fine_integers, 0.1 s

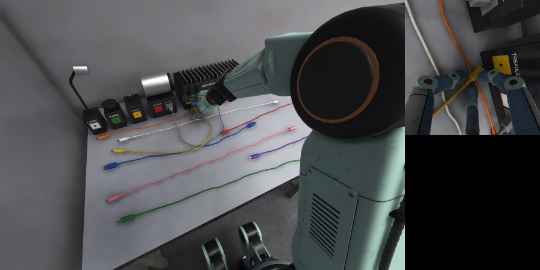R 604 8 22, 60 22 -77, 66 -68 32, 22, tips 0 -21 147, 16 10 146, -14 8 147. Base. Camera 89 181 466, 62 -24 -75, -37 -93 0
60421,798,2193,26301,12223,10518,2176,0,-2117,14704,1611,953,14645,-1448,846,14656,0,0,0

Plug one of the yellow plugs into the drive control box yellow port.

60421,800,2200,26300,12223,10519,1314,0,-1341,14703,1602,961,14651,-1056,551,14654,-1,0,0
